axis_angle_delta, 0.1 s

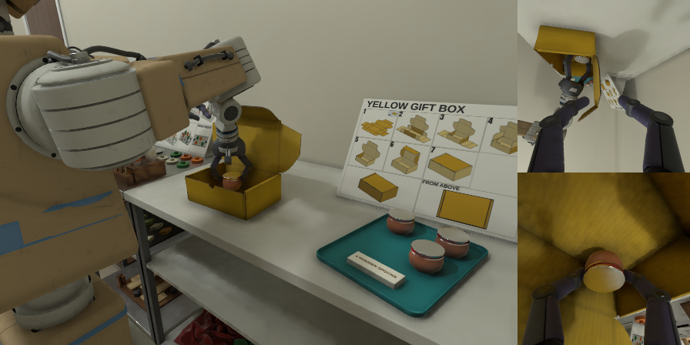R 516 38 847, 25 22 -94, -65 76 0, 48, tips 0 -32 145, 0 32 146. L 564 216 1014, 15 -85 -51, 98 21 -6, 43, tips 0 30 146, 0 -30 147. Base. Camera -102 -608 1178, 71 62 -33, 65 -76 -3

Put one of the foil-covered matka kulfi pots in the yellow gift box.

right position: 0.0 -0.1 -1.0; rotation: 0.07 -0.96 -0.26 0.3; gripper: 3.4; thumb: 0.0 2.7 -0.9; index: 0.0 -4.0 -1.6
left position: 0.0 0.0 0.0; rotation: -0.84 -0.18 -0.52 0.1; gripper: 4.3; thumb: 0.0 0.0 0.0; index: 0.0 0.0 0.0
